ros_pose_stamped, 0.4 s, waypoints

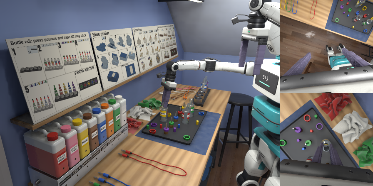R 649 -206 1000, 17 6 -98, 32 -95 0, 25. L 331 172 1338, 0 0 -100, 0 -100 0, 128. Base. Camera 782 1085 1548, 2 -94 -34, -100 -2 0
right_pose: {position: {x: 0.6486, y: -0.2062, z: 1.0004}, orientation: {x: -0.983, y: -0.160, z: -0.086, w: 0.015}}
right_gripper: {position: 0.0247}
left_pose: {position: {x: 0.3308, y: 0.1724, z: 1.3377}, orientation: {x: 1.000, y: 0.001, z: 0.000, w: 0.001}}
left_gripper: {position: 0.1280}
base: {forward: 0.0000, left: 0.0000, turn_left: 0.000}

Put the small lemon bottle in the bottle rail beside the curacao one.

right_pose: {position: {x: 0.6478, y: -0.2071, z: 1.0627}, orientation: {x: -0.984, y: -0.157, z: -0.086, w: 0.015}}
right_gripper: {position: 0.0132}
